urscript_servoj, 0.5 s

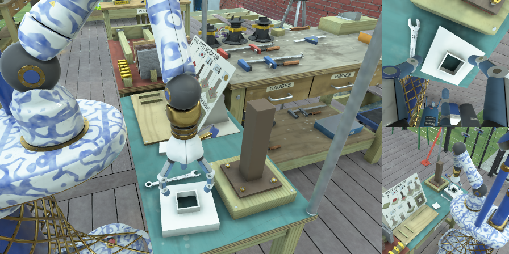R joints -9 40 -41 132 58 28 22, 349 -162 855, -2 -3 -100, -21 -98 3, 100, tips 0 -58 146, 50 29 147, -50 29 147. Torso joints 580. Base. Camera 224 -611 1349, 25 78 -57, 95 -31 -2
servoj([-0.1532, 0.7013, -0.7199, 2.3107, 1.0181, 0.4814, 0.3781])
rq_move(76)
set_thumb([0.000, -0.058, 0.146])
set_index([0.050, 0.029, 0.147])
set_middle([-0.050, 0.029, 0.147])
set_torso([0.580])
set_base([0.000, 0.000, 0.0000])

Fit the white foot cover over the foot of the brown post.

servoj([-0.1365, 0.7091, -0.7010, 2.3091, 1.0343, 0.4698, 0.3595])
rq_move(62)
set_thumb([0.000, -0.064, 0.148])
set_index([0.055, 0.032, 0.148])
set_middle([-0.055, 0.031, 0.147])
